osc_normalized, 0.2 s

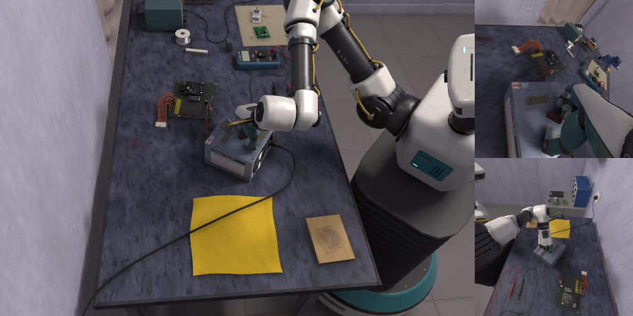R 367 -423 82, 0 0 -100, -50 -87 0, 26, tips 16 18 106, 16 76 107, 6 44 73, -10 40 64, -22 40 57. Camera 919 -51 869, -49 -35 -80, -64 77 6

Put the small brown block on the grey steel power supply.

[-0.001, -0.004, 0.073, 0.000, 0.000, 0.000, 0.62, 0.003, 0.030, -0.005, 0.013, -0.051, -0.008, 0.000, 0.001, -0.029, 0.000, 0.007, -0.027, 0.000, 0.004, -0.019]
